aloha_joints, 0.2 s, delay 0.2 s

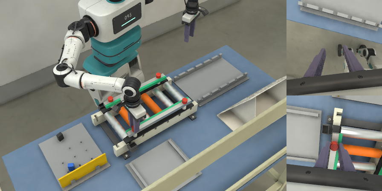R joints 94 53 -88 79 -89 96 -50, 529 -362 134, 0 0 -100, -97 23 0, 25. L joints 118 73 -105 130 -77 94 -115, 331 296 159, 0 0 -100, 16 -99 0, 52. Torso joints 383. Base. Camera 1141 -927 1248, -47 48 -74, 73 68 -2
[2.051, 1.282, -1.839, 2.270, -1.344, 1.633, -2.002, 0.41, 1.637, 0.924, -1.533, 1.383, -1.551, 1.668, -0.874, 0.19, 0.383, 0.000, 0.000, 0.000]

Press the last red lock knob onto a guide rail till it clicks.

[2.050, 1.282, -1.840, 2.270, -1.345, 1.632, -2.002, 0.40, 1.639, 0.923, -1.531, 1.379, -1.549, 1.672, -0.876, 0.31, 0.384, 0.000, 0.000, 0.000]
